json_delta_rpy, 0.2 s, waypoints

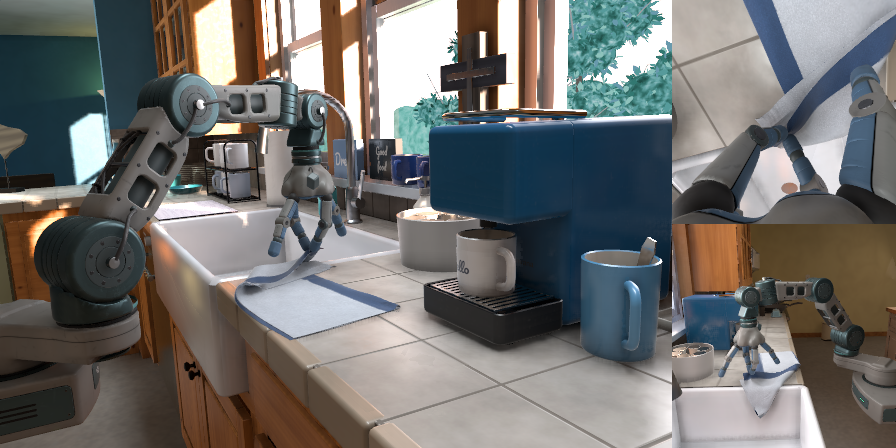R 598 83 58, 0 1 -100, -47 88 1, 0, tips 0 -6 159, 111 0 148, 0 11 160, -108 0 150. Camera 174 -940 285, 42 89 -17, 90 -43 -5

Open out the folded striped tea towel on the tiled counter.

{"arm": {"position": {"x": 0.5, "y": 0.9, "z": 1.9}, "rotation": {"roll": 0.0, "pitch": 0.1, "yaw": 0.0}, "thumb": {"thumb_x": 0.0, "thumb_y": 8.9, "thumb_z": -4.6}, "index": {"index_x": -4.0, "index_y": 0.0, "index_z": 3.0}, "middle": {"middle_x": 0.0, "middle_y": -11.6, "middle_z": -5.9}, "ring": {"ring_x": -0.3, "ring_y": 0.0, "ring_z": -0.1}}}
